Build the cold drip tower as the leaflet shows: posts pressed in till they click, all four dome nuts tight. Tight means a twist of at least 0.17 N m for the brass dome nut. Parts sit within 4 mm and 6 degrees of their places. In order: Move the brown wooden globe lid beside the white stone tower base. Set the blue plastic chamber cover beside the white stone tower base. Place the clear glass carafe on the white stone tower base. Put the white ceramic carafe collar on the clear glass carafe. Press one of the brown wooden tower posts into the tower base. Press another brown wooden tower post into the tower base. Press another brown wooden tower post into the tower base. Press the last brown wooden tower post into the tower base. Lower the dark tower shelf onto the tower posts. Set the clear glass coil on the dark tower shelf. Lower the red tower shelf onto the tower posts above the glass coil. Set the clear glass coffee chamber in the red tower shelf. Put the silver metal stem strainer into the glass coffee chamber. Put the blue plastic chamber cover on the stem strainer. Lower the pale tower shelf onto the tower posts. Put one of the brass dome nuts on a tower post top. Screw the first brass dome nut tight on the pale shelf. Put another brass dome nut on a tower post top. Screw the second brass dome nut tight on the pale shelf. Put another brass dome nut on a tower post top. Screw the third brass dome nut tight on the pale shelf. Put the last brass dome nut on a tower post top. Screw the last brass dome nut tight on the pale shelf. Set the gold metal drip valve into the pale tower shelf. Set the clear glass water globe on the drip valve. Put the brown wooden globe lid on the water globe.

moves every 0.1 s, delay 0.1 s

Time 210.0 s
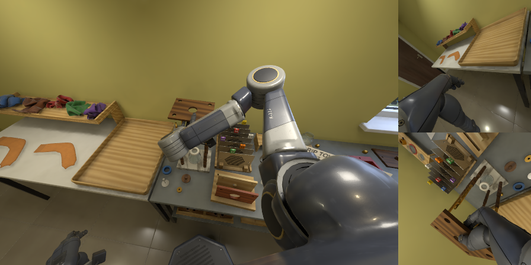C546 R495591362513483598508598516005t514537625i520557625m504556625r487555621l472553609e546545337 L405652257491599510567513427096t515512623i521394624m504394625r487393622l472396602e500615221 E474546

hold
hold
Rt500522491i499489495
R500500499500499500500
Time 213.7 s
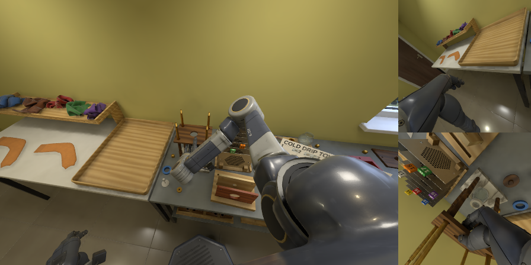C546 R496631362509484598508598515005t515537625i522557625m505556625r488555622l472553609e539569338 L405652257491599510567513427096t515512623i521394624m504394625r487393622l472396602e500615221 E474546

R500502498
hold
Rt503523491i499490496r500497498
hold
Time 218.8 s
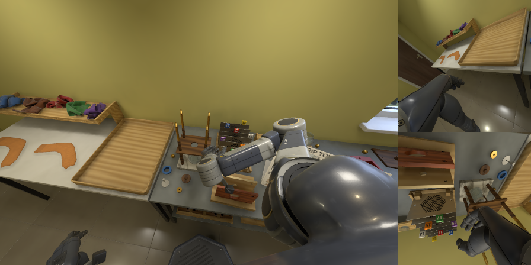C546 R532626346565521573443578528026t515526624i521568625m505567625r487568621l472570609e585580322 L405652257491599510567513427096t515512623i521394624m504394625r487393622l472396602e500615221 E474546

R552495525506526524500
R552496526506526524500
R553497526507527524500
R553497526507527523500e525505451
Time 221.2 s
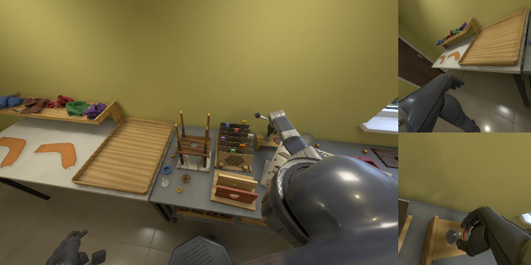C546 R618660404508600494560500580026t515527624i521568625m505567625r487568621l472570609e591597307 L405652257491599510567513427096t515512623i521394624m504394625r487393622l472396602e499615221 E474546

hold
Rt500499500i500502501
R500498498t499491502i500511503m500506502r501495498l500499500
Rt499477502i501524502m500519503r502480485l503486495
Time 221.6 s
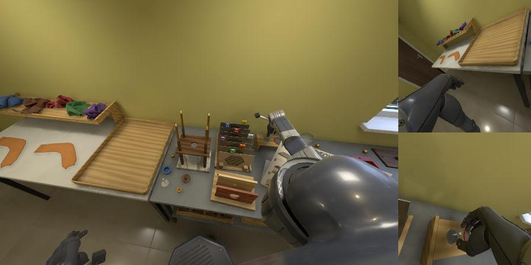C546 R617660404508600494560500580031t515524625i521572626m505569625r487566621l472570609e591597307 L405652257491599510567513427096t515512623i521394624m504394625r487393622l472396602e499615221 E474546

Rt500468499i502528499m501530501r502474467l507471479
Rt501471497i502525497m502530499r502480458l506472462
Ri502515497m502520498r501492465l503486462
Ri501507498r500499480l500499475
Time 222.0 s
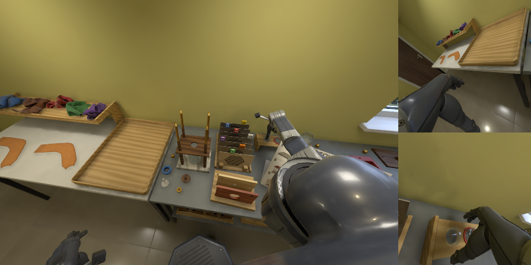C546 R617660404508600494560500580096t515490624i524604625m506603626r490539576l479538572e591597307 L405652257491599510567513427096t515512623i521394624m504394625r487393622l472396602e499615221 E474546

Rm500503499r500501491l500501489
hold
R500502499t500512501i500492500m500492499l500499497
R502507499t500516501i500489500m500488499r500500499
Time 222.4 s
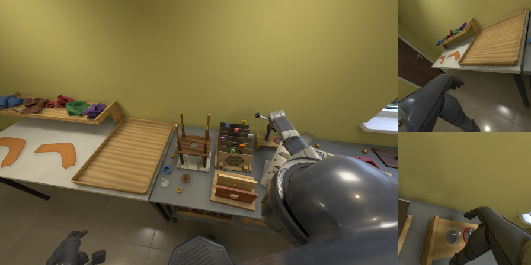C546 R618660404508600494560500580096t515491624i524602626m506604625r490540567l479539561e590597308 L405652257491599510567513427096t515512623i521394624m504394625r487393622l472396602e499615221 E474546

R502514499i500489500m500488500
R500519499i500497500m500494501
R499519499i500497500m500495500
R499515499
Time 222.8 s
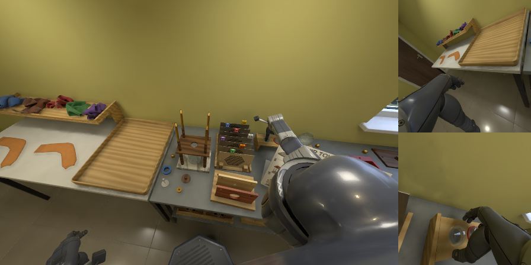C546 R618668404508600494560500580073t515504624i524591626m506592625r490540566l478539559e587598310 L405652257491599510567513427096t515512623i521394624m504394625r487393622l472396602e499615221 E474546

R499510499
R500507498m500499500
R500504498
hold
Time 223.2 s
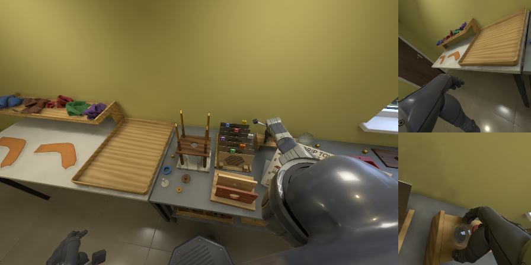C546 R618672404508600494560500580071t515504624i524590625m506590625r490540566l478539559e585599311 L405652257491599510567513427096t515512623i521394624m504394625r487393622l472396602e499615221 E474546

hold
R499498499
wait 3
R500498498
hold
R499498498
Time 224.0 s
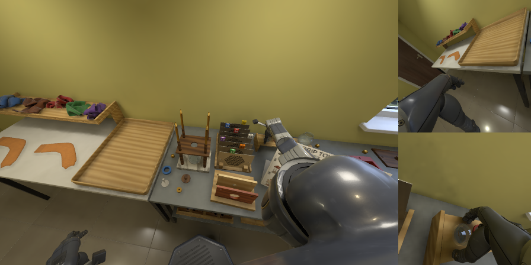C546 R618672404508600494560500580071t515504624i524590625m506590625r490540566l478539559e585599311 L405652257491599510567513427096t515512623i521394624m504394625r487393622l472396602e499615221 E474546

hold
hold
Rt500506500i500496500m500496500
Ri500495500m500495500
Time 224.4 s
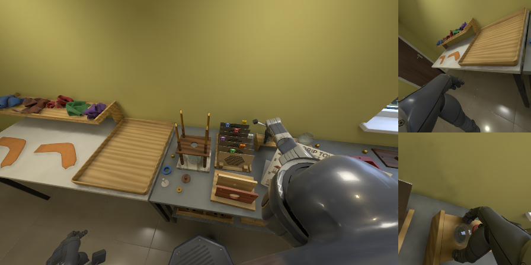C546 R618672404508600494560500580069t515505624i524589625m506589625r490540566l478539559e586599311 L405652257491599510567513427096t515512623i521394624m504394625r487393622l472396602e499615221 E474546

Rt500506500i500495500m500495500
Rt499506500i500495500m500495500
Ri500495500m500495500
Rt500505500i500495500m500495500
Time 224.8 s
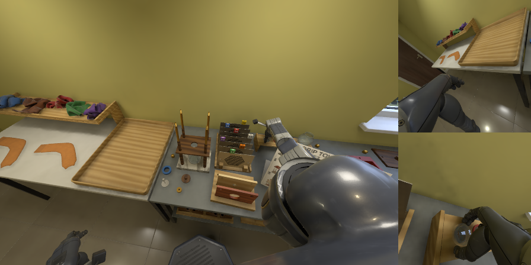C546 R618672404508600494560500580054t515513624i524582625m506582625r490540566l478539559e586599311 L405652257491599510567513427096t515512623i521394624m504394625r487393622l472396602e499615221 E474546

Rt500504500i500495500m500495500
Rt500504500i500495500m500495500
Rt500499500i500495500m500495500
Rt500503500i500499500m500499500
Rt501511499i500497499m500497499r500501498l501501498
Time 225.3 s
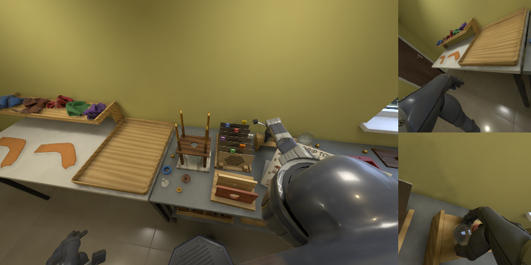C546 R618672404508600494560500580048t515514624i524576626m506577625r490540566l478539559e585599311 L405652257491599510567513427096t515512623i521394624m504394625r487393622l472396602e499615221 E474546

Rt501518498i499494499m500495499r500500497
Rt501518497i499493499m500493498r500500497l501501497
Rt501518497i499490499m500491498r500500497
Rm500490498r500500497l501500498
Rr500500497l500500498
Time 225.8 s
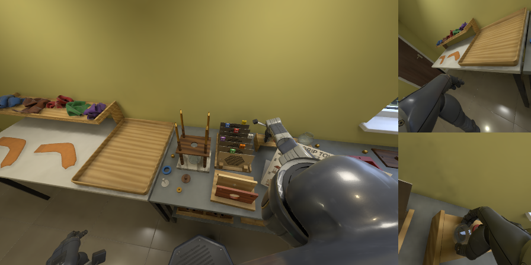C546 R618672404508600494560500580045t515517624i524577625m506577625r490540562l479540556e586599311 L405652257491599510567513427096t515512623i521394624m504394625r487393622l472396602e499615221 E474546

Rr500500497l500500498
R500496499
R500483498r500501497l500501498
R498466498
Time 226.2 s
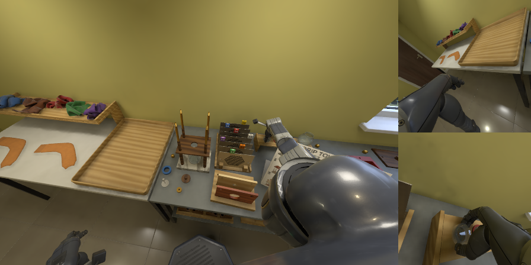C546 R618669404508600494560500580045t515517624i524576626m506577625r490540559l479540553e587599309 L405652257491599510567513427096t515512623i521394624m504394625r487393622l472396602e499615220 E474546

R493452496500498500500e519490488
R487443493500495500500r500501499l500501498e522488486
R478442489500491500500e521490483
R468444486499487500500
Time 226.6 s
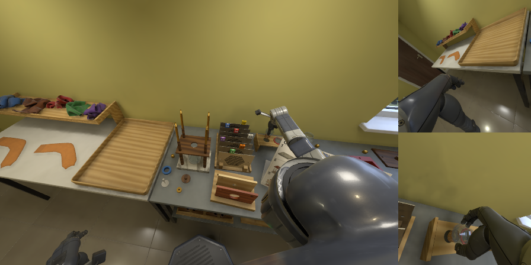C546 R612647402509600495554499584045t515517624i524576626m506577625r490542557l478542551e596595302 L405652257491599510567513427096t515512623i521394624m504394625r487393622l472396602e499615221 E474546

R462448484499485500500m500491498r499501499
R457454483500485501500
R452466480499485501500e507497491
R450478479499486500500e505499493
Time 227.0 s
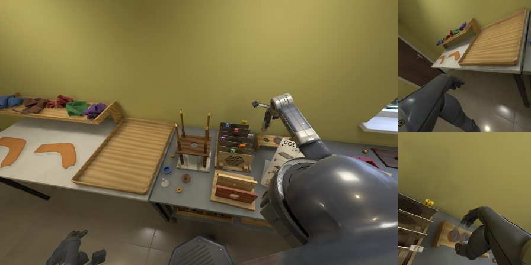C546 R594627394510599497534499594045t515517624i524576626m506577625r490542556l478542551e601593296 L405652257491599510567513427096t515512623i521394624m504394625r487393622l472396602e499615221 E474546

R455489481499489500500e501503495
R463496485499491501500e499505497
R479500491e499503498
R493500496500498501500
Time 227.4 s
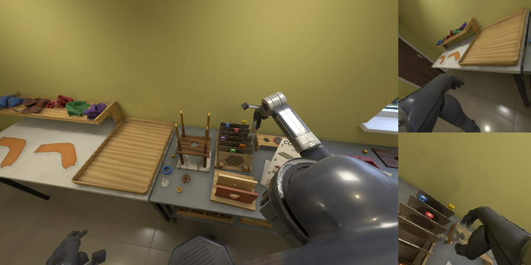C546 R579625388510599498521500598045t515517624i524576626m506577625r490542556l478542551e601595295 L405652257491599510567513427096t515512623i521394624m504394625r487393622l472396602e499615221 E474546

hold
hold
R499496499 L499498499
R499490499e500491501 L499492499e500492500
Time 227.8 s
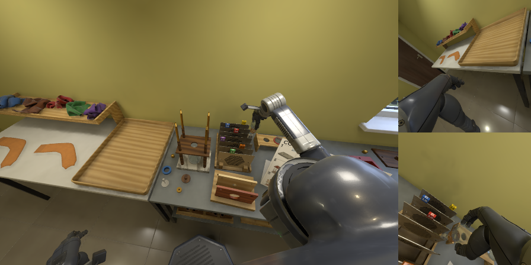C546 R579624388509600498520500598045t515517624i524576626m506577625r490542556l478542551e601595294 L405652257491599510567513427096t515512623i521394624m504394625r487393622l472396602e499615221 E474546

R499483499e500482501 L499483498e500482500
R500476498e500477501 L500477498e500478500
R500473498e500477502 L500474498e499480500
R500475499e500478502 L500476499e499481500
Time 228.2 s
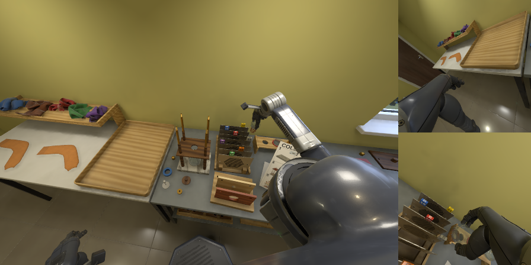C546 R579623388509600498521500598045t515517624i524576626m506577625r490542556l478542551e601594295 L405650257491599510567513427096t515512623i521394624m504394625r487393622l472396602e499615221 E474546

R499479499e499480501 L499480499e500481500
R499480498e499481501 L499482499e500480500
R499482498e499481500 L499483499e501479500
R500488498e499484499 L499488498e502480500
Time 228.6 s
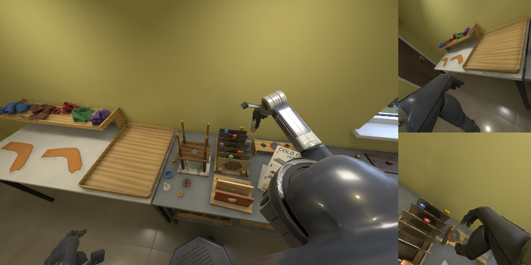C546 R579623388510600498520500598045t515517624i524576626m506577625r490542556l478542551e601594295 L405651257491599510567513427096t515512623i521394624m504394625r487393622l472396602e499615221 E474546

R500495498
hold
L500500499
hold
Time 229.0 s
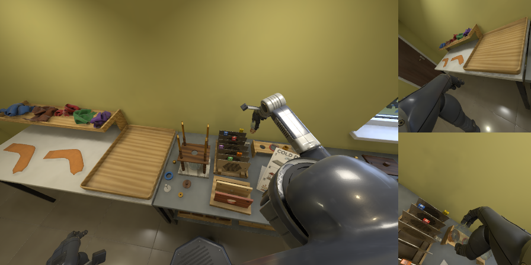C546 R579625388509600498521500598045t515517624i524576626m506577625r490542556l478542551e601595294 L405652257491599510567513427096t515512623i521394624m504394625r487393622l472396602e499615221 E474546

hold
B500501499
B501506496
B503514491
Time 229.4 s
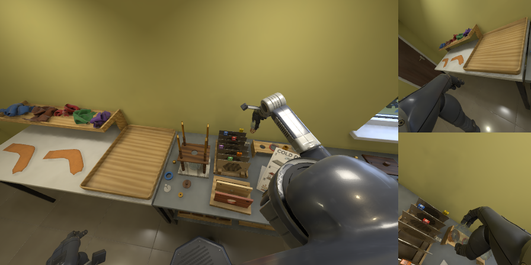C546 R579625388509600498520500598045t515517624i524576626m506577625r490542556l478542551e600595294 L404652257491599510567513427096t515512623i521394624m504394625r487393622l472396602e498615220 E474546

B504523485
B505531479
B507538474
B509544469
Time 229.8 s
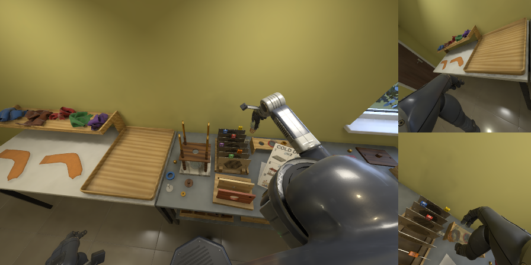C546 R578625388509600498520500598045t515517624i524576626m506577625r490542556l478542551e600595294 L404652256491599510567513427096t515512623i521394624m504394625r487393622l472396602e498615221 E474546

B510550465
B511555462
B512559459
B513563457
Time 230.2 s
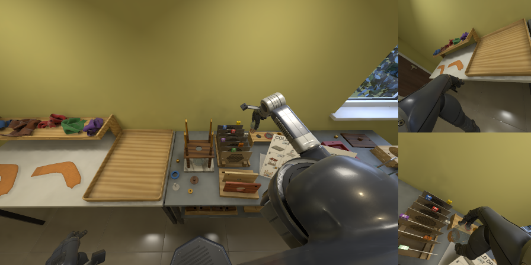C546 R579625388509600498520500598045t515517624i524576626m506577625r490542556l478542551e600595294 L404652257491599510567513427096t515512623i521394624m504394625r487393622l472396602e498615221 E474546

B513566455
B514567454
B514567453
B514567453
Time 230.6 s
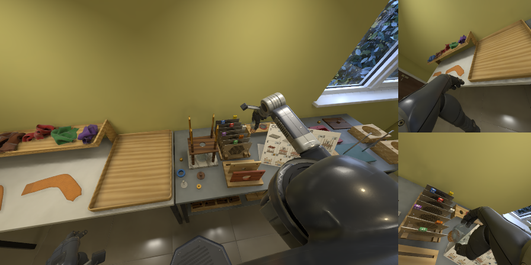C546 R579625388510600498520500598045t515517624i524576626m506577625r490542556l478542551e601595295 L405652257491599510567513427096t515512623i521394624m504394625r487393622l472396602e499615221 E474546

B514565455
B513562457
B512559459
B511555462
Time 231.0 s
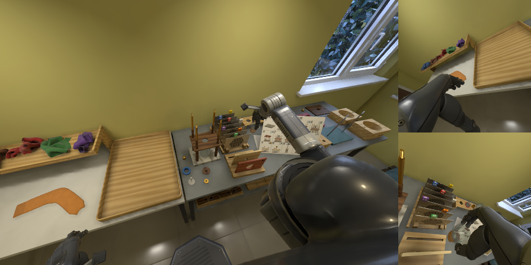C546 R579625388509600498520500598045t515517624i524576626m506577625r490542556l478542551e602595295 L405652257491599510567513427096t515512623i521394624m504394625r487393622l472396602e500615221 E474546

B510550466
B508544470
B507537474
B505529479
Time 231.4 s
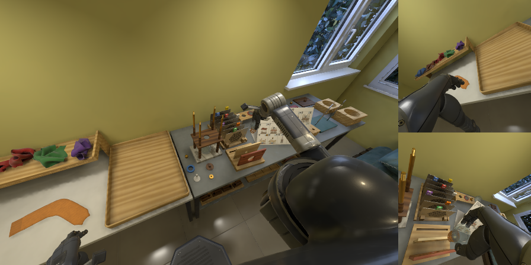C546 R580625388510600498520500598045t515517624i524576626m506577625r490542556l478542551e602595295 L405652257492599510567513427096t515512623i521394624m504394625r487393622l472396602e500615221 E474546

B504522485
B502514491
B501506496
hold
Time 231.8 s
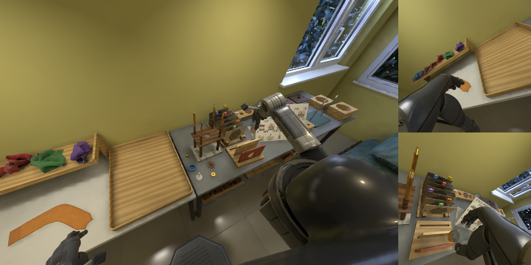C546 R580624388510600498520500598045t515517624i524576626m506577625r490542556l478542551e602595295 L405652257492599510567513427096t515512623i521394624m504394625r487393622l472396602e500615221 E474546

hold
hold
hold
hold
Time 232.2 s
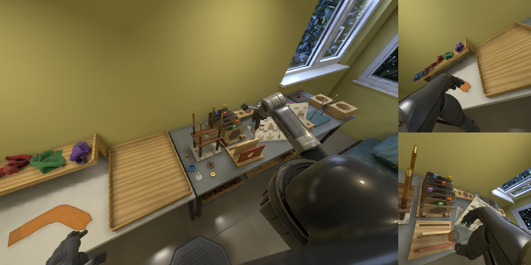C546 R579625388509600498521500598045t515517624i524576626m506577625r490542556l478542551e601595294 L404652257491599510567513427096t515512623i521394624m504394625r487393622l472396602e499615221 E474546

hold
hold
hold
R487499491500495500500
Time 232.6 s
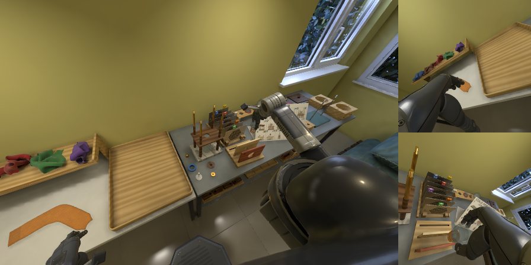C546 R579625388510600498520500598045t515517624i524576626m506577625r490542556l478542551e601595294 L405652257491599510567513427096t515512623i521394624m504394625r487393622l472396602e499615221 E474546

R472499482500489500500t502518497r500501500
R460499476500485500500e500507491
R451501473500482500500e499507493
R446507478500480500500e495508499
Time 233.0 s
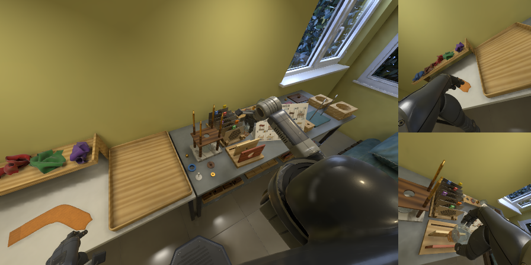C546 R563625379510600501499499600045t516517624i524576626m506577625r490543556l478542551e601598291 L405652257491599510567513427096t515512623i521394624m504394625r487393622l472396602e499615221 E474546

R443515488500479500500e491508508
R445522502500478500500
R448528513499478500500
R452530522500479500500
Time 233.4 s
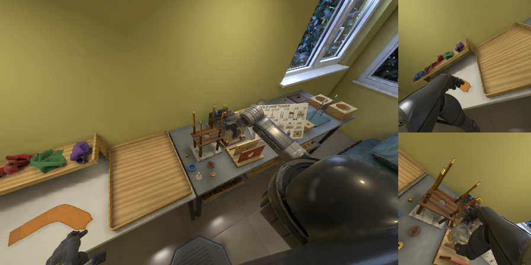C546 R539635380510599503466500594045t516517624i524576626m506577625r490543556l478542551e595601298 L405652257491599510567513427096t515512623i521394624m504394625r487393622l472396602e499615221 E474546

R456531527500480501500
R461527533500484501500e475495533 L499500498
R465520539501490501500e471491536
R472513540501495500500e468491534
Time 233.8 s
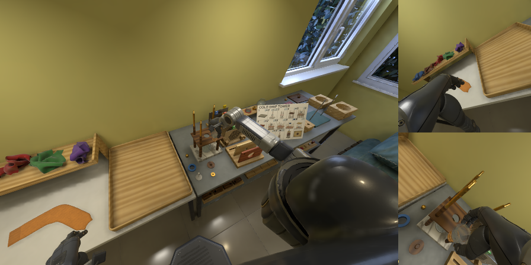C546 R521647394508600504445501583045t516517624i524576626m506577625r490543556l478542551e584599312 L405652257491599510567513427096t515512623i521394624m504394625r487393622l472396602e499615221 E474546

R480508537e470491528
R486504531e475492521
R490501522e480494515
R495499512e489496507
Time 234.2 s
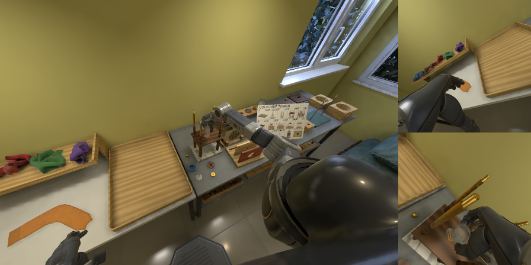C546 R514650408509600505443501582045t516517624i524576626m506577625r490543556l478542551e572596322 L405652256491599510567513427096t515512623i521394624m504394625r487393622l472396602e500615220 E474546

hold
hold
hold
hold
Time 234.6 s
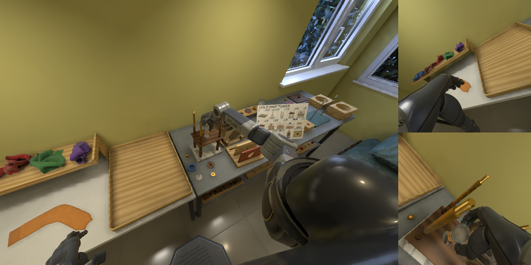C546 R513650409508600505443500582045t516517624i524576626m506577625r490543556l478542551e571595323 L405652257491599510567513427096t515512623i521394624m504394625r487393622l472396602e500615221 E474546

hold
R499499499
R499500499
hold
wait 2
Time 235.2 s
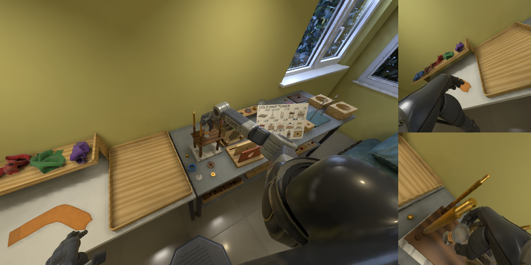C546 R513651409508600505443500582045t516517624i524576626m506577625r490543556l478542551e571596323 L405652257491599510567513427096t515512623i521394624m504394625r487393622l472396602e500615221 E474546

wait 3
Rt500518497
hold
R500500499
R501505499500500501500
R501509499
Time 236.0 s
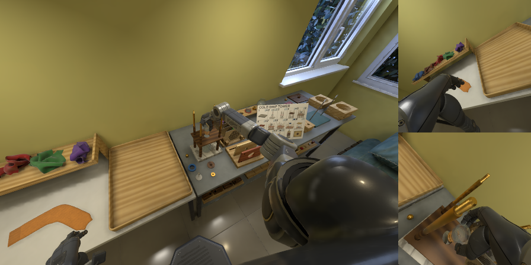C546 R513652409508600505443500582045t515517624i524576626m506577625r490543556l478542551e571596323 L405652257491599510567513427096t515512623i521394624m504394625r487393622l472396602e500615221 E474546

R500509499
R499506498
R500504498
R500502498
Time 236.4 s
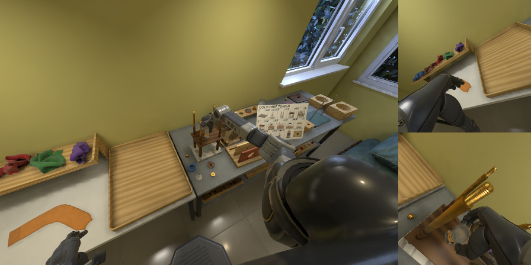C546 R514655409507600505443500582045t515517624i524576626m506577625r490543556l478542551e570598322 L405652257491599510567513427096t515512623i521394624m504394625r487393622l472396602e500615220 E474546

hold
hold
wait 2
R500503499
R500508499
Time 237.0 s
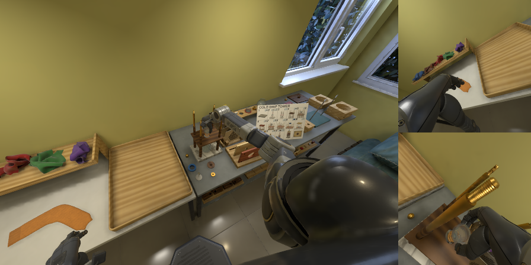C546 R514656409507600505443500582045t515517624i524576626m506577625r490543556l478542551e570598322 L405652257491599510567513427096t515512623i521394624m504394625r487393622l472396602e500615221 E474546

R499513498
R499516499
R500515499
R500511498
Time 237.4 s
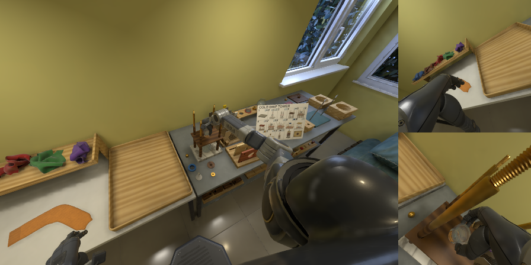C546 R514663409507600505443500582045t515517624i524576626m506577625r490543556l478542551e568601321 L405652257491599510567513427096t515512623i521394624m504394625r487393622l472396602e500615221 E474546

R499508498
R499506499
R499503499
R500502498
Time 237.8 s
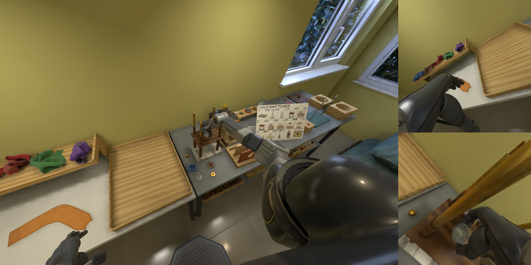C546 R514666409507600505443500582045t515517624i524576626m506577625r490543556l478542551e566602321 L405652257491599510567513427096t515512623i521394624m504394625r487393622l472396602e500615221 E474546

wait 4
Rt501514498i499493499m500493498
Rt500505500i500498500m500498500
Rt500499500i500501500m500501500
Rt500498500i500502500m500502500
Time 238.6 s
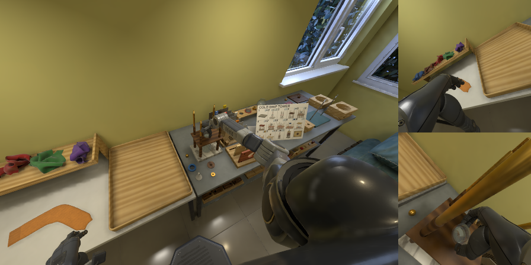C546 R514667409507600505443500582049t515515625i524578626m506578626r490543556l478542551e566602321 L405652257491599510567513427096t515512623i521394624m504394625r487393622l472396602e500615221 E474546

Rt500497500i500503500m500503500
Rt500496500i500504500m500504500
Rt500492500i500509500m500509500r500498503l500498504
Rm500507500r500499503l500499503
Rr500498507l501498506
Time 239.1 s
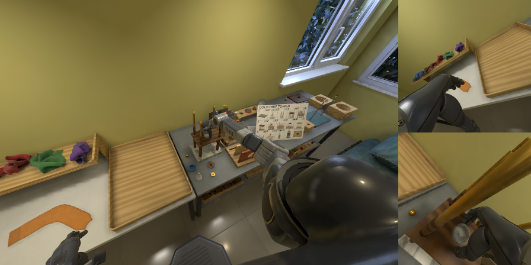C546 R514667409507600505443500582064t515508625i524586626m506586626r490542559l478540553e566602321 L405652257491599510567513427096t515512623i521394624m504394625r487393622l472396602e500615221 E474546

Rr500500504l501500503
Rr500500504l500500503
Rr500500502l500500502
Rr500500502
hold
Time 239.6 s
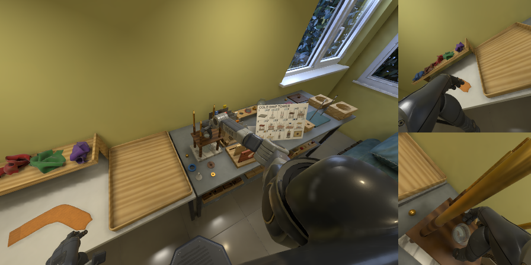C546 R514667409507600505443500582067t515506625i524588626m506587626r490541565l478539558e566602321 L405652257491599510567513427096t515512623i521394624m504394625r487393622l472396602e500615221 E474546

Rr500499501l501500501
R499498499
R499495499r500499501
R500482498e507492503
R500467498e511487504
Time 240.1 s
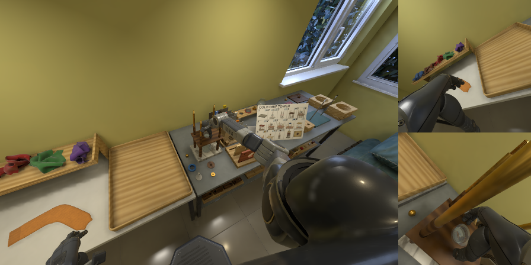C546 R514664409507600505443500582067t515506625i524588626m506587626r490540566l479539559e568600321 L405652257491599510567513427096t515512623i521394624m504394625r487393622l472396602e500615220 E474546

R500453499e512483505
R500444499e512479506
R499439498e510476508
R499438498500500500500e508474509
